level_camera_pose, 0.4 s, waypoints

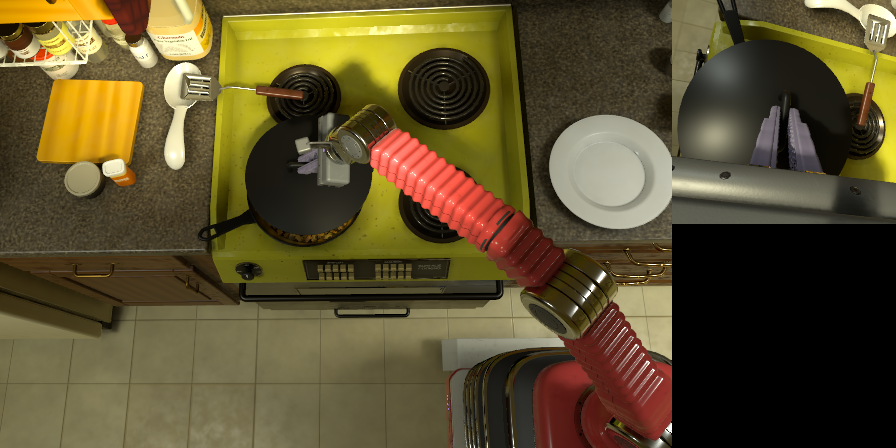R -145 1174 482, -48 86 16, 2 -17 98, 12. Camera 2237, -7 96 29, 100 7 0
R464793371452586516502483598012

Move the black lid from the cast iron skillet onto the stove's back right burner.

R494792395456586525521483596000
